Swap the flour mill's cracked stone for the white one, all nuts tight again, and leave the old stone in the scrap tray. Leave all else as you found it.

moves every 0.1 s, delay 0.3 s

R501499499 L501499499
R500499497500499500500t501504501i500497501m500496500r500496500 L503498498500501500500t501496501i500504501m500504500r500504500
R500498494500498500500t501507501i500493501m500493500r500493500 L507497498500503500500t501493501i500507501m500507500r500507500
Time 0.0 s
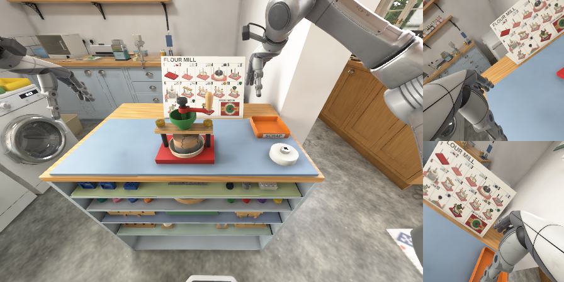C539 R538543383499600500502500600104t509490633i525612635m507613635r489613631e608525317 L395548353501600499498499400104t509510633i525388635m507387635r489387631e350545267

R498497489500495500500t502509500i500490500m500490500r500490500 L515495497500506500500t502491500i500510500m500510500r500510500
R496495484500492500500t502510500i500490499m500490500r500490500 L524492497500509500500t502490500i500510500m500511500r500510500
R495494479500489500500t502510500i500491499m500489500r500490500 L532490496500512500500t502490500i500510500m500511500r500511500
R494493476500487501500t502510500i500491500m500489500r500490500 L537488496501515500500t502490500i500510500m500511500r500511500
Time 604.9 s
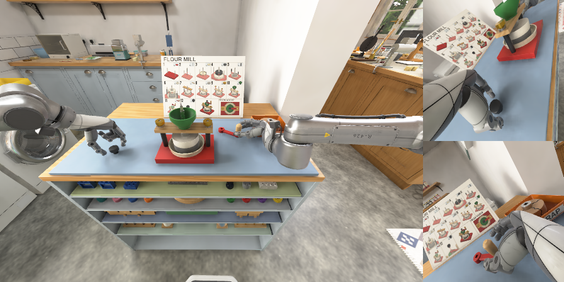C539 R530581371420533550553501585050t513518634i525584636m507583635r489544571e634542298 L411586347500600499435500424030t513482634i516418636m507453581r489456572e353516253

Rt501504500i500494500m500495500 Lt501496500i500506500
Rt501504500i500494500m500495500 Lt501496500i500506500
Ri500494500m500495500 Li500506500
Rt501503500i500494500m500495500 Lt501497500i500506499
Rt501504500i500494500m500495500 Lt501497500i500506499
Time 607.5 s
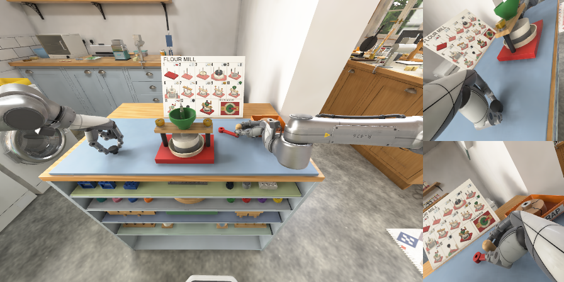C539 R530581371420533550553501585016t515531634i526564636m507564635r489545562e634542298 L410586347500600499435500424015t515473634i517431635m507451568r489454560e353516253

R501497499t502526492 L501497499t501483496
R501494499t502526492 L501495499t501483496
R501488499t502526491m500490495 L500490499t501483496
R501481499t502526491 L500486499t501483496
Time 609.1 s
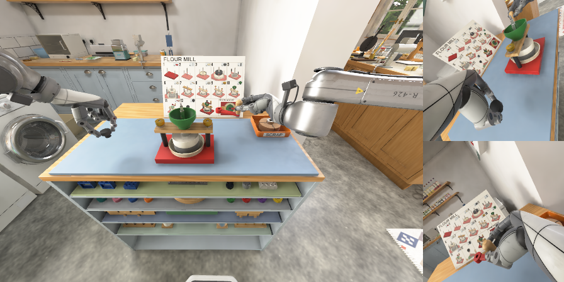C539 R526552369415534540543501590016t515531634i526563636m507564635r488546560e635523290 L413565348500600500434500425015t515473634i517431635m507451568r489454560e354513252

R492472494501491501500t502526491 L510481499t500483496
R491473494501490501500t502526491 L511481499500501500500t500483496
R490477494500489500500t502526491e495486497 L511480500500501500500t500483496
R488480494500489500500t502526491 L511480500t500483495
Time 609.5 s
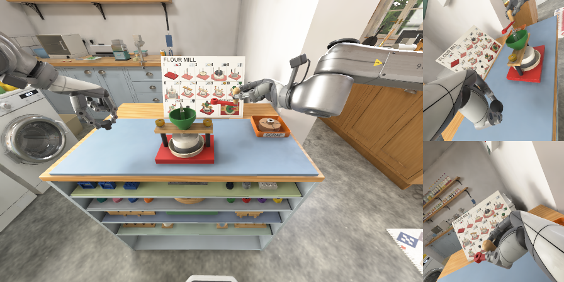C539 R522541366410534529531501595016t515531635i526563636m507564635r488546560e634517287 L417557348500600499433500426015t515473634i517431635m507451568r489454560e355511254

R486484493500490501500t502526491 L511481500500501500500t500483495
R485488493500490501500t502526491 L512482500500502500500t500483495
R484492493500489501500t502526491 L513482500t500483496
R483495493501489501500t502526491 L513483501500501500500t500483496
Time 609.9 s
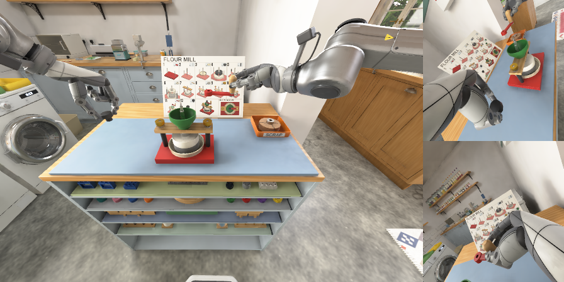C539 R517532364407534516517501599016t515531634i526563636m507564635r488546560e632512287 L422549348500600499433500426015t515473634i517431635m507451568r489454560e357507257

R483498493501489501500t502526491 L515485500500501499500t500483496
R483499493500490500500t502526491 L516486499t500483496
R483499493500490501500t502526491 L518488499500502500500t500483496
R482498492500489501500t502526491 L519491500t500483496
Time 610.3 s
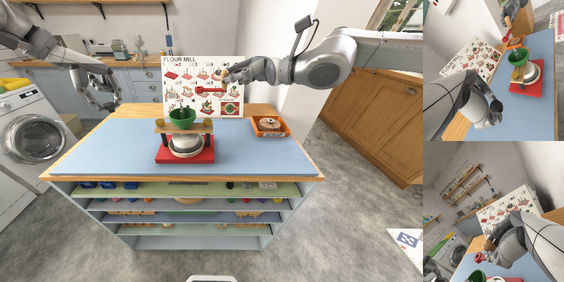C539 R510529361406534502502500600016t515531634i526563636m507564635r488546560e630515292 L427542349500600499431500428015t515473634i517431635m507451568r489454560e360503260

R484499493500490501500t502526491 L519494500500502500500t500483495e510488510
R486498494500491501500t502526491 L518495500t500483495
R489498495500494501500t502526491 L514496499t500483495
R493498496500496501500t502526491 L509497499t500483496
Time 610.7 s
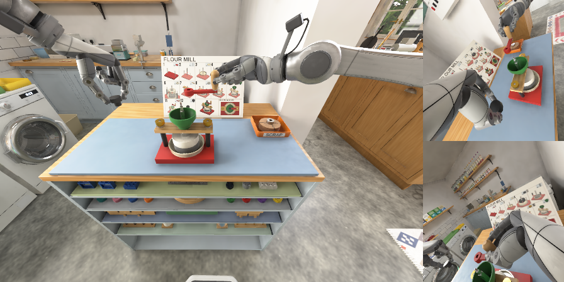C539 R502528358407534488487501599016t515531634i526563636m507564635r488546560e628523299 L434538349500600499430500429015t515473634i517431635m507451568r489454560e363499263

R497498497t502526491 L505498498t500483496
R499498498500499501500t502526491 L502498498t500483496
Rt502526491 L501498499500501500500t500483496
Rt502526491 L500499499t500483496
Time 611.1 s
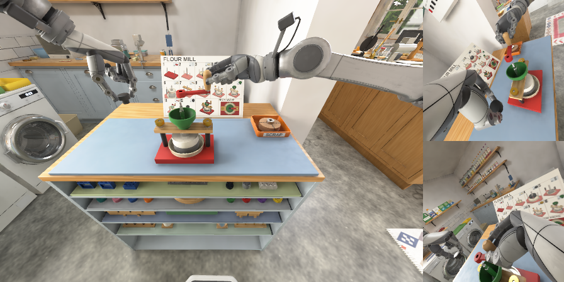C539 R498528356408533480479501598016t515531634i526563636m507564635r488546560e626527303 L439537349500600499429500430015t515473634i517431635m507451568r489454560e365497265

Rt501526491 Lt500483496
Rt501526491 Lt500483495
Rt501526491 Lt500483495
Rt501526491 Lt500483495
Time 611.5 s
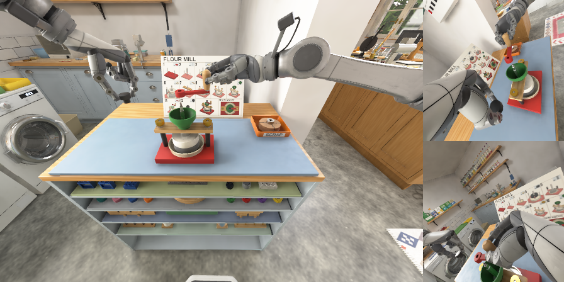C539 R498528356408533480479501598016t515531634i526563636m507564635r488546560e626528303 L439537349500600499428500430015t515473634i517431635m507451568r489454560e365497265

R500500498t501526491 Lt499483496
Rt501526491 Lt499483496
Rt501526491 Lt499483496
Rt501526491 Lt499483496
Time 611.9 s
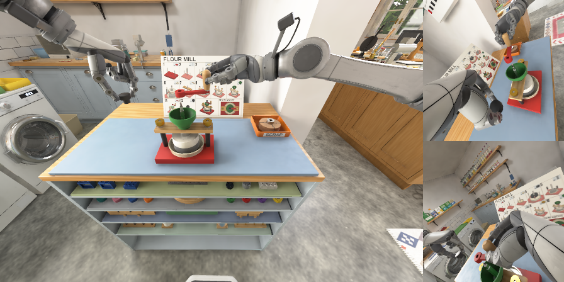C539 R498528356408533480479501598016t515531634i526563636m507564635r488546560e626528303 L439537349501600499428500430015t515472634i517431635m507451568r489454560e365497265

Rt501526491 Lt499483495
Rt501526491i498486495 Lt499483495
Rt501526491 Lt499483495
R500500498t501526491 Lt499483496
R500502498t501526491m499490496 Lt499483496
R500503498500499501500t501526491 Lt499483496
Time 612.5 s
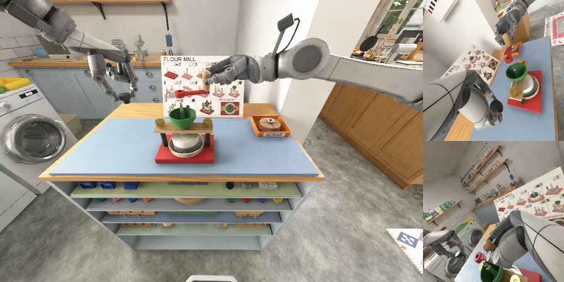C539 R498528356408533480479501598016t515531634i527563636m507564635r488546560e626528303 L439537349501600499428500430015t515473634i517431635m507451568r489454560e365497265

R500504498t501526491 Lt499483496
R500504499t501526491 Lt499483495
R501504499500500501500t501525491 Lt499483495
R501504498t501525491 Lt499483495
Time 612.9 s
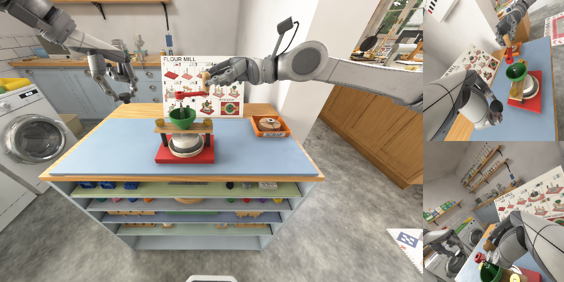C539 R498530356408532479478501598016t515531634i527563636m506564635r488546560e626530303 L439537349501600499428500430015t515473634i517431635m507451568r489454560e365497265

R501504498t501525492 Lt499483496
R500504498t501525492e499501501 Lt499483496
R500504499t501525492 Lt499483496
R500503499t501526491 Lt499483496
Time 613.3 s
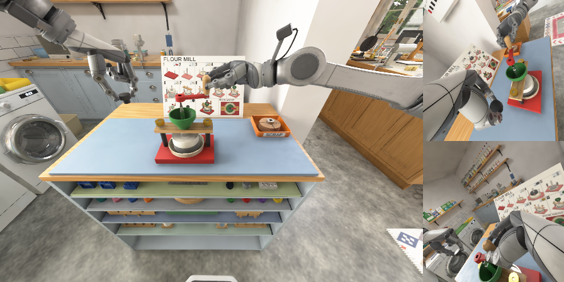C539 R498532356407531479478501598016t515531634i527563636m506564635r488546560e627531303 L439537349501600499428500430015t515472634i517431635m507451568r489454560e365497265

R500503498t501526491 Lt499483495
R500503498t501526491 Lt499483495
R500502498t501526491 Lt499483495
R500501499t501526491 Lt499483496
